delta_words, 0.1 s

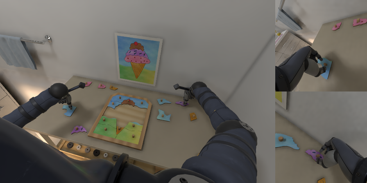R 322 624 589, 0 100 -1, 25 1 97, 11, tips 15 28 124, 15 66 125, 7 44 74, -10 40 66, -22 39 59. L -373 608 524, 0 100 0, 58 0 -81, 12, tips 15 -28 124, 15 -66 125, 6 -44 74, -10 -40 66, -22 -39 59. Base. Camera 656, 2 68 73, 100 -4 0

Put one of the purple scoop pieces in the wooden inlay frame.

R down 9 tipaway 0 close 1t500501500i500500500m500499500r500500500l500500500 L right 0 open 1t500500500i500499500m500500500r500500500l500500499 B500500500
